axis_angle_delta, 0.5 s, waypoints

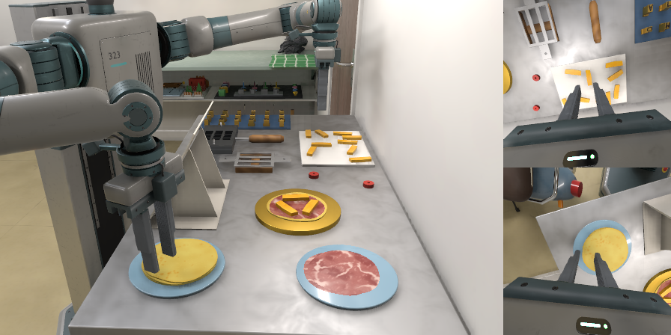R 499 -386 58, 0 5 -100, 0 100 5, 36. L 535 322 142, 0 0 -100, -37 93 0, 31. Camera 913 -831 478, -43 81 -41, 89 46 -2

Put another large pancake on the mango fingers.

right position: -0.1 0.3 -3.2
left position: -0.1 0.8 0.1; rotation: -0.04 -0.10 0.99 0.9; gripper: 3.2
